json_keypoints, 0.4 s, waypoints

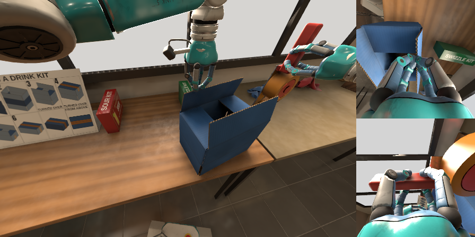R 594 -312 350, 84 54 -7, -42 56 -72, 27, tips 0 -20 123, 20 0 122, 0 21 123, -21 0 123. L 493 -15 284, 1 0 -100, 23 97 0, 0, tips 0 4 124, 6 0 123, 0 -5 122, -5 0 124. Base. Head 6 44. Camera 157 8 468, 72 8 -69, 10 -99 0
{"right": {"points": [493.4, -376.9, 358.8, 604.1, -325.6, 367.2, 584.3, -299.1, 333.3], "thumb": [0.0, -19.5, 122.8], "index": [19.9, 0.0, 122.4], "middle": [0.0, 21.2, 122.8], "ring": [-20.6, 0.0, 122.6]}, "left": {"points": [492.8, -15.0, 404.1, 495.7, -5.5, 284.1, 491.1, -25.0, 284.1], "thumb": [0.0, 4.2, 123.6], "index": [5.5, 0.0, 123.1], "middle": [0.0, -4.8, 122.0], "ring": [-5.1, 0.0, 123.7]}, "base": [0.0, 0.0, 0.000], "head": [0.104, 0.766]}

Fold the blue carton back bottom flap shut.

{"right": {"points": [494.2, -376.7, 360.1, 601.8, -321.2, 363.3, 588.3, -303.1, 339.9], "thumb": [-1.0, 5.5, 107.8], "index": [-18.1, 3.0, 91.4], "middle": [-3.0, -20.8, 81.8], "ring": [19.3, 3.0, 91.5]}, "left": {"points": [493.2, -13.4, 406.1, 495.4, -3.5, 286.1, 491.0, -23.0, 286.1], "thumb": [0.0, -27.3, 95.1], "index": [-33.1, 0.0, 80.2], "middle": [0.0, 32.4, 81.3], "ring": [36.4, 0.0, 78.5]}, "base": [-0.5, 0.0, -0.001]}
